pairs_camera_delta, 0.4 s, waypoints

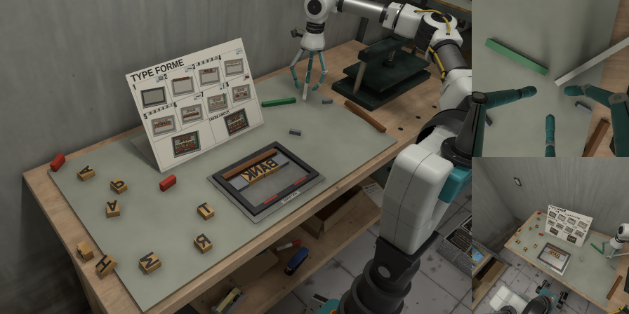R 258 -264 1441, -2 77 64, 96 -16 22, 50, tips 0 -32 199, 27 16 199, -27 16 199. Base. Camera 854, 5 -74 -67

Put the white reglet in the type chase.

position x=+13 y=-43 z=+52 rotation rx=+1.3 ry=+12.4 rz=+13.1 grip=+1 index index_x=+0 index_y=+0 index_z=+0 middle middle_x=+0 middle_y=+0 middle_z=+0 | base forward=+0 left=+0 turn_left=+0.0
